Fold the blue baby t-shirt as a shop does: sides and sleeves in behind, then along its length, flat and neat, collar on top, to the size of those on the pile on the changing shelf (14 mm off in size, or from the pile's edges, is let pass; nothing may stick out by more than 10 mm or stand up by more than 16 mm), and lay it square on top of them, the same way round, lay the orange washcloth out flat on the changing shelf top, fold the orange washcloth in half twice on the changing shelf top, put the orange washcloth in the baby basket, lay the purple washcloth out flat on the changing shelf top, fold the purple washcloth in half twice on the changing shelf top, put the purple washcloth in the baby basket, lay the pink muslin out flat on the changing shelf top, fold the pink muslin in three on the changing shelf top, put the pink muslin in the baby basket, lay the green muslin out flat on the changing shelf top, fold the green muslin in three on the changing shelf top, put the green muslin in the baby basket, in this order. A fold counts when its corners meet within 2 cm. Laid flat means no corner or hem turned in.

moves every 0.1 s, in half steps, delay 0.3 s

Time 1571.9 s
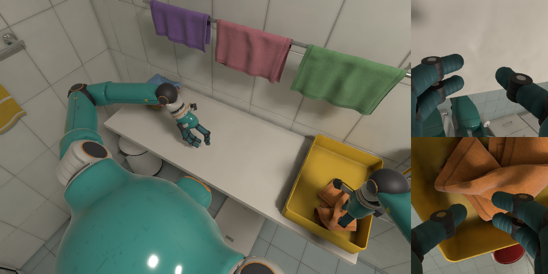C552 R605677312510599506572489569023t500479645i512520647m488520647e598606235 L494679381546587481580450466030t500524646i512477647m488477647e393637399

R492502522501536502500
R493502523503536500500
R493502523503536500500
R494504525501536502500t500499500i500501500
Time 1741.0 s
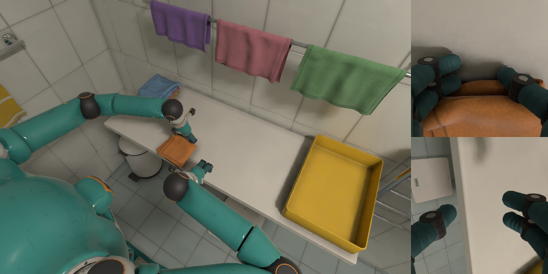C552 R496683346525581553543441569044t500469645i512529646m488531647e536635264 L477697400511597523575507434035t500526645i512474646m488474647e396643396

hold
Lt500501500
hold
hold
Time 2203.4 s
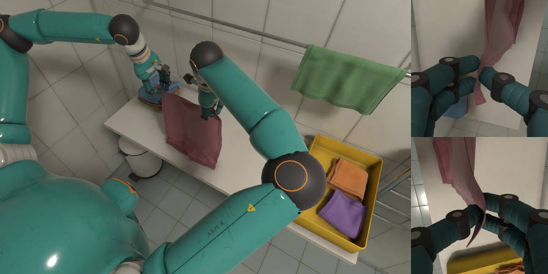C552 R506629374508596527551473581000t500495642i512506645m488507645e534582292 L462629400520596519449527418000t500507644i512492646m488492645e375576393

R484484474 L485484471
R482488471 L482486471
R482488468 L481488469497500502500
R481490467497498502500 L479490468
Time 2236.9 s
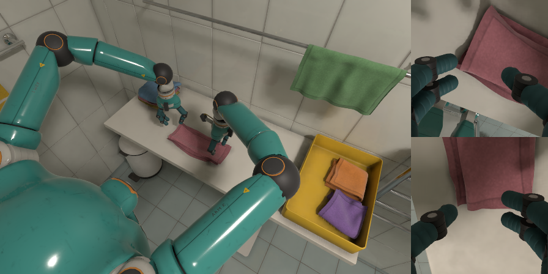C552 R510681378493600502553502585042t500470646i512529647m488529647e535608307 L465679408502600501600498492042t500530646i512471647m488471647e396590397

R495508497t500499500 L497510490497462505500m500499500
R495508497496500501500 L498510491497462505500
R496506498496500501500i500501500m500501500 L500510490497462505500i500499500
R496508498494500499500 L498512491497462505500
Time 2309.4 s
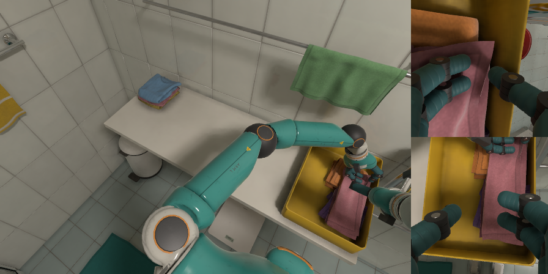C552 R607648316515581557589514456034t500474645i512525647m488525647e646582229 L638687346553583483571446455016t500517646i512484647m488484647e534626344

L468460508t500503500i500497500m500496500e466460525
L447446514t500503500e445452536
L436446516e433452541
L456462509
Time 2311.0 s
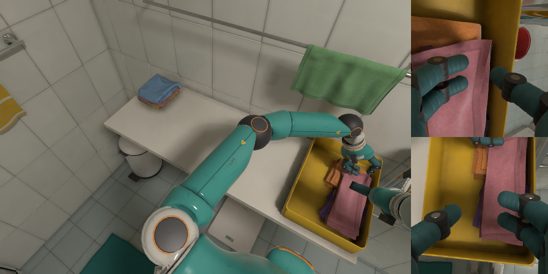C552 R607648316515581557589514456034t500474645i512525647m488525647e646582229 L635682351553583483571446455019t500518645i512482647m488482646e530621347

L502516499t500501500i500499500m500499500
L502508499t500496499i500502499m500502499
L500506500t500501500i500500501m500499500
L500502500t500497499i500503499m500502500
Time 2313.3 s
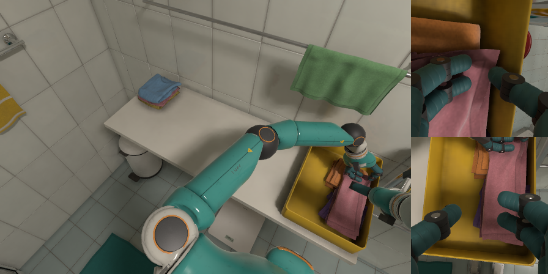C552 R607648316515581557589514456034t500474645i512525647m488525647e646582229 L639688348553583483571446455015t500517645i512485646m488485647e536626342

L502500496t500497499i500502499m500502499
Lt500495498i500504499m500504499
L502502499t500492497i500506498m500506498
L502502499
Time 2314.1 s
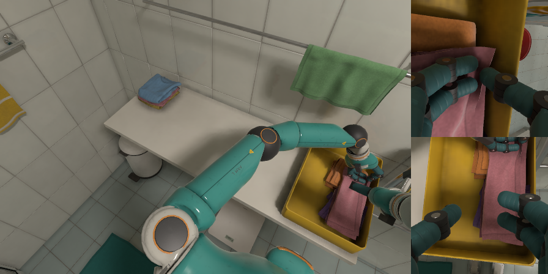C552 R607648316515581557589514456034t500474645i512525647m488525647e646582229 L640688347553583483571446455000t500508642i512491644m488492644e536626342

hold
Lt500502501
L500498500
hold
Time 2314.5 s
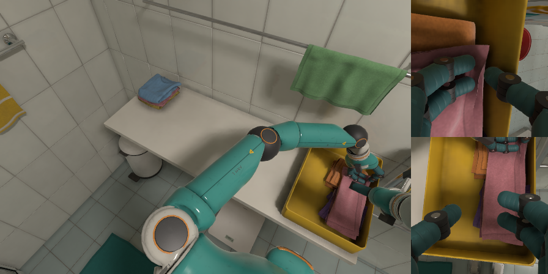C552 R607648316515581557589514456034t500474645i512525647m488525647e646582229 L640688346553583483571446455011t500515645i512487647m488487646e536626342

L500494500
L498492501
L498490501
L498488501
L493482501t500502500i500497500m500497500
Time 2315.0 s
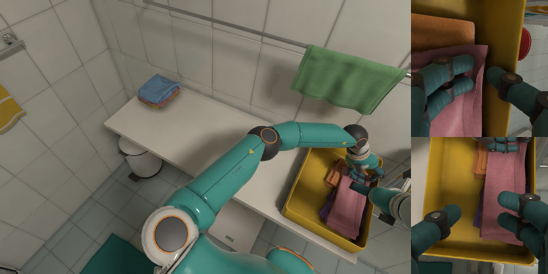C552 R607648316515581557589514456034t500474645i512525647m488525647e646582229 L640688346553583483571446455012t500515645i512487647m488487646e536626342

L484476502
L468466505t500504500i500496500m500496500
L451456506
L435446506t500504500i500496500m500496500
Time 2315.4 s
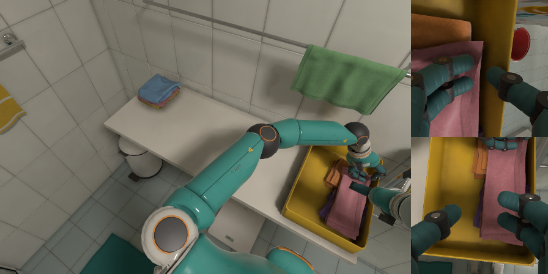C552 R607648316515581557589514456034t500474645i512525647m488525647e646582229 L639684347553583484571446455014t500516645i512485647m488485646e534623344

L427440505
L438450503
L468476502
hold
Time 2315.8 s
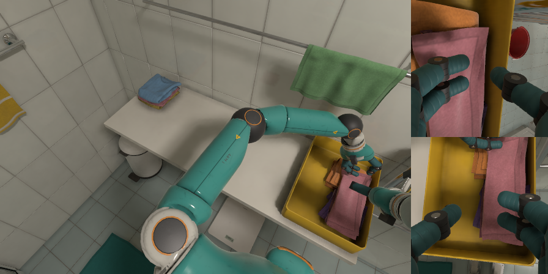C552 R607648316515581557589514456034t500474645i512525647m488525647e646582229 L629676348553583484571446455021t500520645i512482647m488482646e524615351

hold
L502500499
R500494500503498500500 L489498486
R503484500509498498500 L467494465504498499500e469462507
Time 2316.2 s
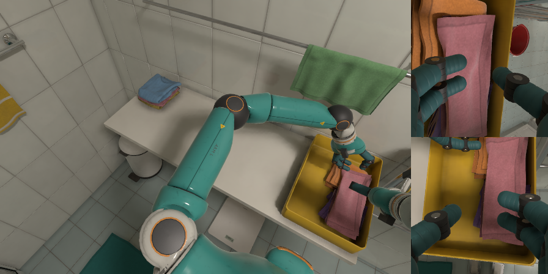C552 R607648316515581557589514456034t500474645i512525647m488525647e646582229 L621669349553583484571446455024t500521645i512480647m488480646e516610355

R506478501510498497500 L451490455508496497500t500501500i500499500m500499500e454444506
R504478502512498496500 L446486458508494497500
R504478505512496496500 L446480474510498497500t500501500i500499500m500499500
R506482508512496498500 L444480488515504496500t500501500i500499500
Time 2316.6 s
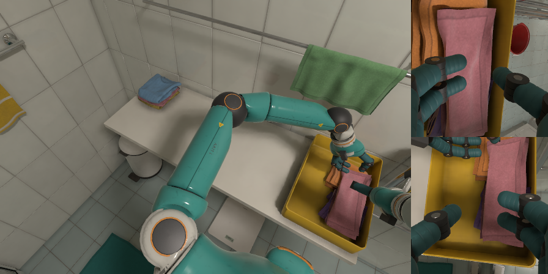C552 R608646316515578560589515457034t500474645i512525647m488525647e647582227 L617669344554583486571446455025t500521645i512480647m488480646e510603356

R507482512513496497500 L442472501519508495500t500501500i500499500m500499500
R506482513513496497500 L436466510521508494500t500501500i500499500
R504482515513496497500 L433462518522510493500t500501500i500498500m500498500
R504482515513496497500 L435462524522510493500t500501500i500499500e425472496
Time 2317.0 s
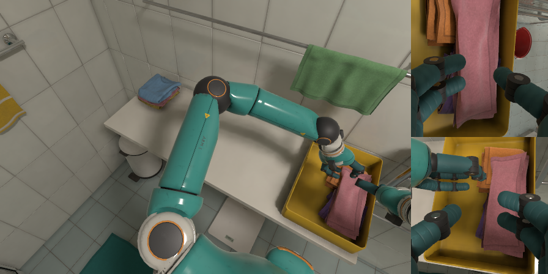C552 R608642317516573566590516460034t500474645i512525647m488525647e647583224 L606665340556582493570448451027t500522646i512479647m488479646e502595356

R505482516513496497500 L437464527521508491500t500501500i500499500
R505484516513496497500 L443462528523506487500t500501500
R504486517513494497500 L446464528522504485500t500501500i500499500m500499500
R502484516513494497500 L444460529522502483500
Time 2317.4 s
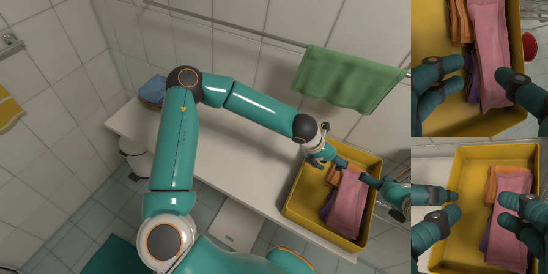C552 R610637321515565574592518466034t500474645i512525647m488525647e648584222 L591656344562578504563454437029t500524646i512477647m488477646e482587355

R504484517513496494500 L444460529522502483500t500501500i500499500
R501484520513496494500 L445460531522502483500
R499484521513496497500 L448460531522504483500t500501500i500499500m500499500e419508475
R501486520513496497500e501504504 L448462531520504484500
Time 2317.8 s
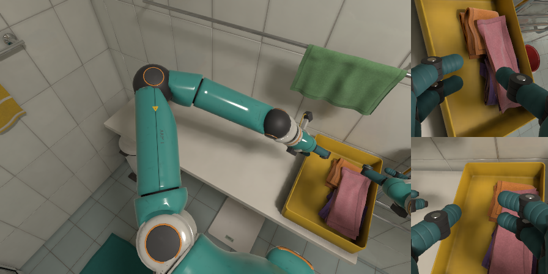C552 R611634325514557581594519471034t500474645i512525647m488525647e649586222 L579648351571569514555458428031t500525646i512476647m488476646e463588353

R503488520512496496500 L450464530520502484500t500501500
R503484523513494494500 L452466530522502483500
R502488524513494497500 L457474532520502484500
R504486527515496496500 L459472535522502485500
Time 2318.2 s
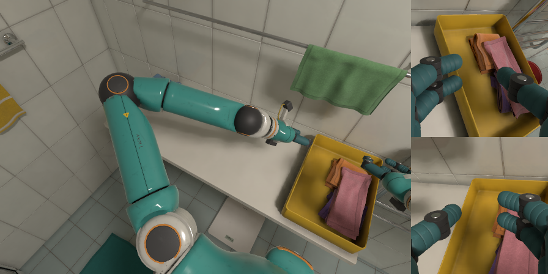C552 R611630329513549586595518475034t500474645i512525647m488525647e649587223 L568639358580556522548463421033t500525646i512476647m488475646e446590348

R504488530515496493500 L466472540521502488500
R505488532515494493500 L472474545521500488500
R506486533513494494500 L477476551518500488500
R506486536513494494500 L481480556518500488500
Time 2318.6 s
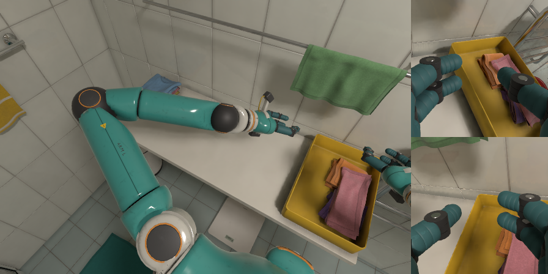C552 R611627335511540591597517481034t500474645i512525647m488525647e650590225 L559632365586542529543471415034t500526646i512475647m488475646e434595342

R507488538515494493500e502514519 L486480560520500487500
R508490539515494493500e502514519 L490482562520500487500
R507490531512496496500 L493486549515500490500
R502494516 L496492524
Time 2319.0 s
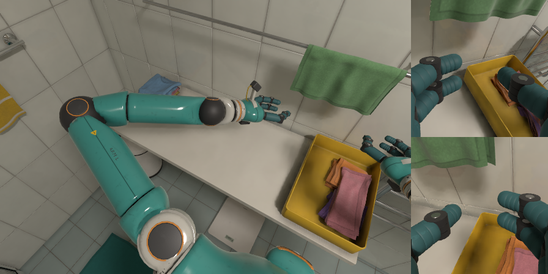C552 R612624342509531595598514486034t500474645i512525647m488525647e651592228 L555627375589531534541478411034t500526646i512475647m488475646e430597340

hold
hold
hold
R512500521 L515500522
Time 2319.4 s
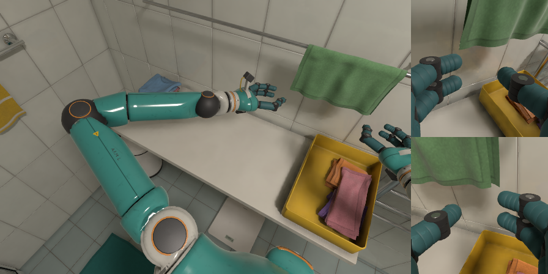C552 R614622348507523597599512490034t500474645i512525647m488525647e651594232 L553624385591521536540485409034t500526646i512475647m488475646e430599340

R521500542 L530500540e532508531
R520502548 L535500544e536510533
R516502543m500499500 L530500538e531508526
R510500535t500501500i500499500 L528496529
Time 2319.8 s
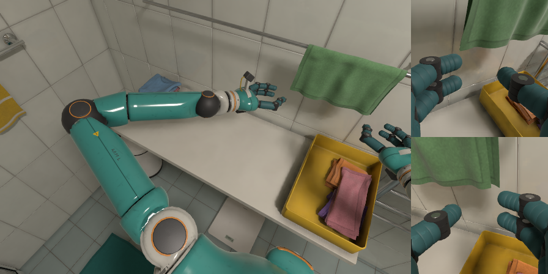C552 R615622351507523597599512490034t500474645i512525647m488525647e651595234 L555624388591521536540485409034t500526646i512475647m488475646e433600343

R505500532t500501500 L526498523t500499500i500501500m500501500
R501498527t500504499i500497499m500496499 L524498514
R496502524t500499500i500499500m500499500 L522502508m500500501
R492500516t500503499i500497499m500497499 L517502502t500496499i500504499m500503500
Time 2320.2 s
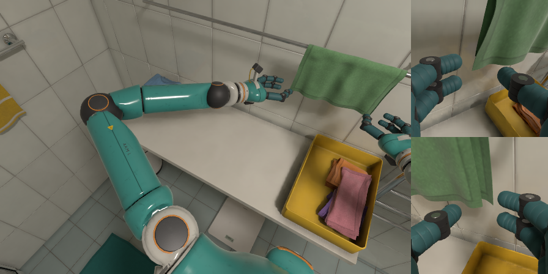C552 R618623359507524597599512490034t500474645i512525647m488524647e650596238 L561624394591521536540485409034t500526646i512475647m488475646e438601348

R490500510t500502500i500498500m500499500 L512498496t500497500i500502500
R488498507t500503500m500497500 L509498493t500495499i500504499m500504499
R488500507t500501501i500499501 L512500493t500498500i500502500
R488500507t500501500i500499500 L512500493t500497499i500503499m500503499
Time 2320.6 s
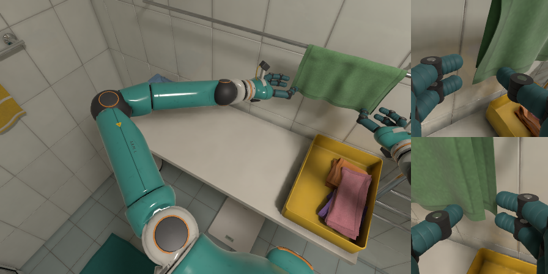C552 R617622364507523597599512490029t500476645i512522646m488522646e648597244 L566624396591521536540485409029t500524645i512478647m488477647e443602351

R489500506t500507498i500494498m500494498 L511500494t500501500i500499500m500499500
Rt500502500i500498500m500498500e495494504 L505500496t500497499i500502499m500502499
R497500500t500505499i500496499m500496499 Lt500501501i500499501m500500501
Rt500497501i500502501m500503501
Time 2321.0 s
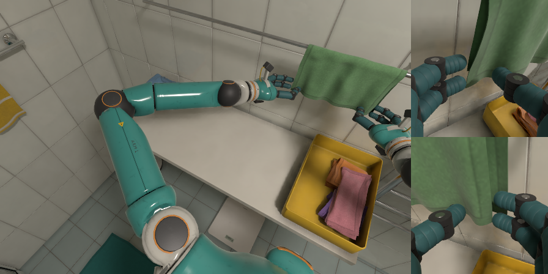C552 R615622366507523597599512490025t500479645i512521646m488519646e647597246 L569624395591521536540485409023t500520645i512481646m488480646e444602352

Rt500497501
hold
hold
hold
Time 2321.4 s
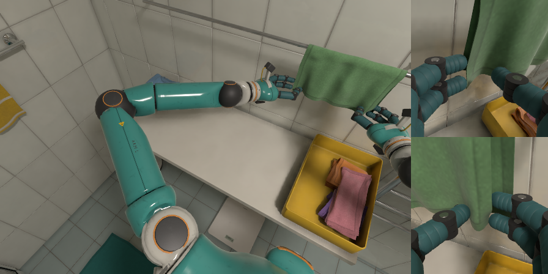C552 R614622366507523597599512490020t500481645i512518646m488517646e647596246 L569624394591521536540485410024t500521645i512480647m488480647e445602352

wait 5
R508500497 L495500504
R514500492 L488498507
R515500490 L488498507
R512498493 L489500506
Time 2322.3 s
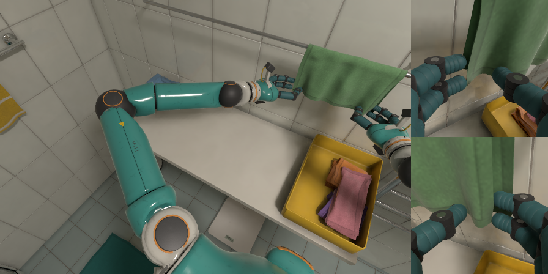C552 R615622366507523597599512490023t500479645i512520646m488519646e647596246 L569624395591521536540485409025t500521646i512479647m488480647e444602351

R507500499 L497500505
R505500506 L501500507
R505502506 L503500508
R505500506 L504500505
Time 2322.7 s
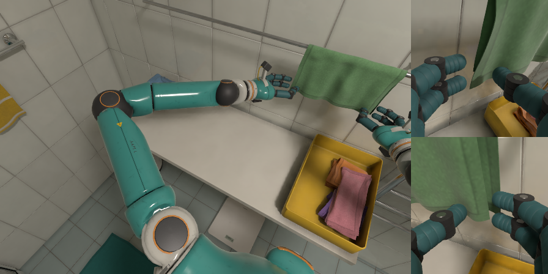C552 R617622364507523597599512490023t500479645i512520646m488519646e648596243 L567624396591521536540485410025t500521646i512479647m488480647e443602351

R501500504 L504500502
R498500504 L504500499
R494500505 L506500498
R489500506 L509500495
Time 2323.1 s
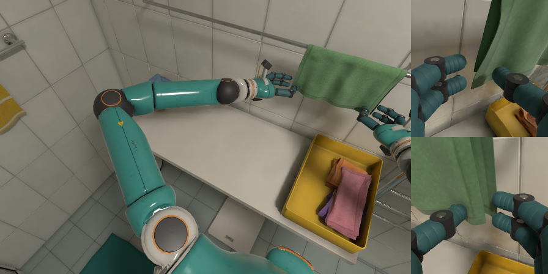C552 R618622366507523597599512490023t500479645i512520646m488519646e648597244 L568624397591521536540485409025t500521646i512479647m488480647e444601351

R486500508 L512500493
R486500508 L514500492
R489500506 L509500493
hold
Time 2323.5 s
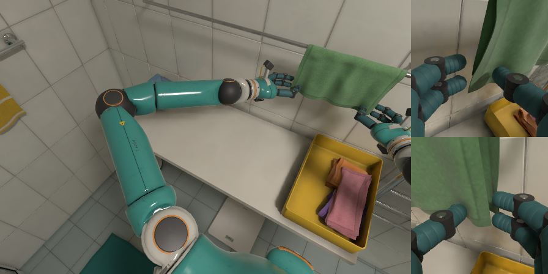C552 R617622367507523597599512490023t500479645i512520646m488519646e647597245 L569624397591521536540485410025t500521646i512479647m488480647e445602352

hold
hold
hold
R505500496 Lt500498500i500503500m500502500
R509500493 Lt500497499i500503499m500503499
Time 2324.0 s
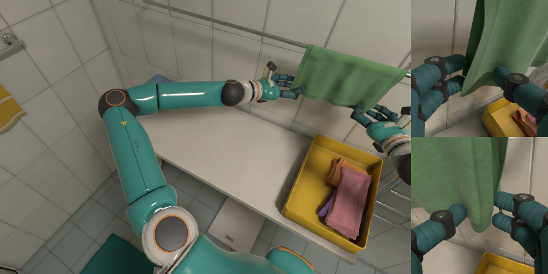C552 R615622368507523597599512490023t500479645i512520646m488519646e646597247 L571624395591521536540485409025t500521646i512479647m488480647e446602352

R512500493e503494490 Lt500497500i500504500m500504500
R511500494 L498500501t500497499i500503499m500502499
R509500493 Lt500493498i500506499m500505499
R509498493 Lt500496500i500505500m500505500
R508500494 L499500498m500503501
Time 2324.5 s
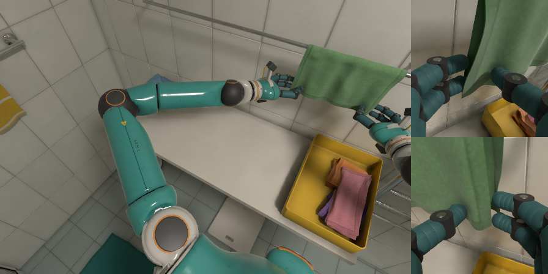C552 R617622367507523597599512490023t500479645i512520646m488519646e647596246 L571624395591521536540485410019t500519645i512482646m488483646e446602352

R506500495 Lt500498502i500504501m500503501
R508500497 Lt500497501i500504500m500505500
R508500497 Lt500495500i500505500m500505500
R505500493 Lt500494500i500505500m500506500
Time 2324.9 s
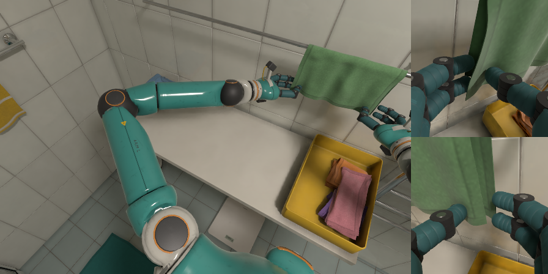C552 R619622365507523597599512490023t500479645i512520646m488519646e648596243 L570624395591521536540485409010t500514645i512488646m488487647e445602352

R501500489 Lt500495500i500505500m500505500
R498500488 Lt500495500i500505500m500506500
R498500491 Lt500494500i500506500m500506500
R498500494 L499500498t500497499i500502499m500503499
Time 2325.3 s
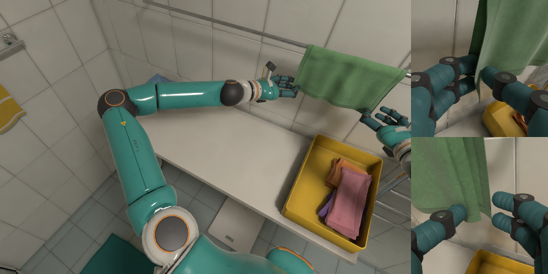C552 R620622364507523597599512490023t500479645i512520646m488519646e649596241 L570624395591521536540485410000t500508646i512493647m488493647e445602352

R499500496t500499500m500501500 L496500495498500501500t500490495i500508496m500508496
R498500497 L493498488497500502500t500484492i500513494m500513494
R498500497 L489496483497500502500t500481490i500515493m500515493
L485498481497500502500
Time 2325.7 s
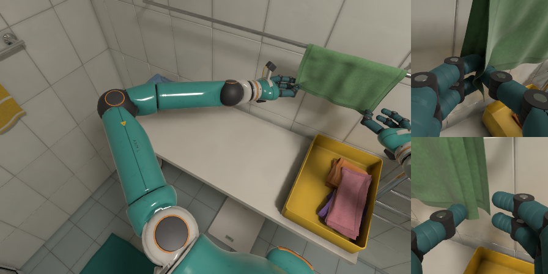C552 R619622362507523597599512490023t500479645i512520646m488519646e649596241 L570624395591521536540485409000t500507647i512494648m488495648e445602352

R499500498i500501500m500501500 L483498478497500502500t500482491
L482496474
L482496471497500502500
L488498482
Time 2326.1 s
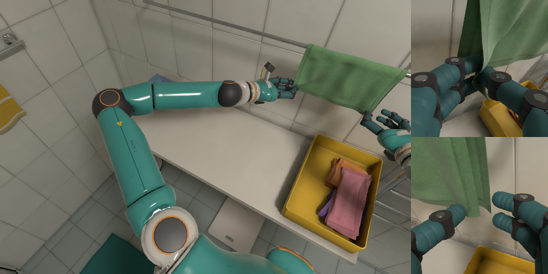C552 R619622361507523597599512490025t500478645i512520646m488520646e649596240 L568623392590524536540484410000t500506646i512496647m488496647e443600350

hold
hold
hold
hold
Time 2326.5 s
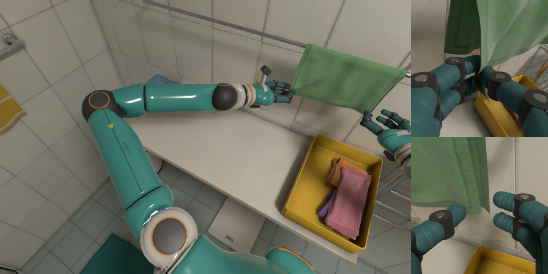C552 R619622361507523597599512490025t500478645i512521646m488521647e649596240 L564622387590526535540482410000t500506646i512496647m488496647e439599347

hold
hold
hold
hold
hold
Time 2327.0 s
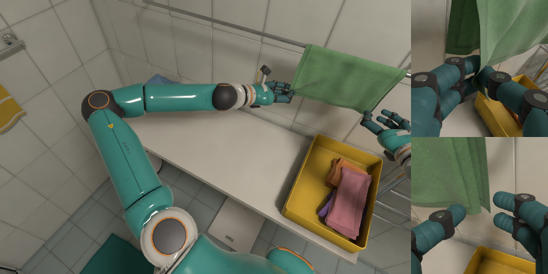C552 R619622361507523597599512490025t500478645i512521646m488521647e649596240 L564623387590526535540482410000t500506646i512496647m488496647e439599347

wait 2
L495496494
L489492486
L485488484497500500500
L486488486
L486488486498500501500
L486490486
L488488484498500501500
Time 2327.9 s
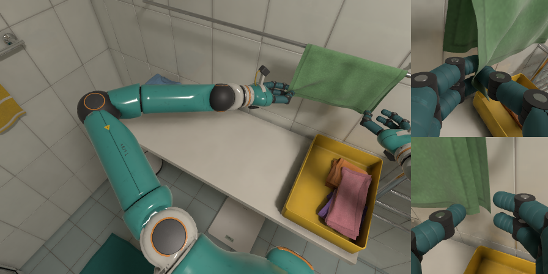C552 R619622361507523597599512490025t500478645i512521646m488521647e649596240 L562621384590526535540481410000t500506646i512496647m488496647e436598345

L488488484
L488488484498500501500
L487490487
L491494492498500501500
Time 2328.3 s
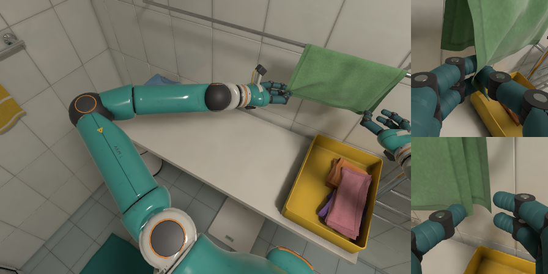C552 R619622361507523597599512490025t500478645i512521646m488521647e649596240 L559618381590527535541481411000t500506646i512496647m488496647e433597342

L498498497
hold
hold
hold
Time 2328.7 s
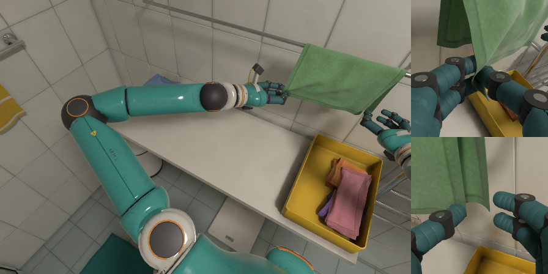C552 R619622361507523597599512490025t500478645i512521646m488521647e649596240 L557617379589528535541480411000t500506646i512496647m488496647e431597340

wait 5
R488502497502490503500t500499500i500501500m500501500
R475502494504478505500t500498500i500502500m500502500e514528486
R476502496503472508500t500498500e516536485
R482500499503472508500t500497500i500502500m500502500e513534490
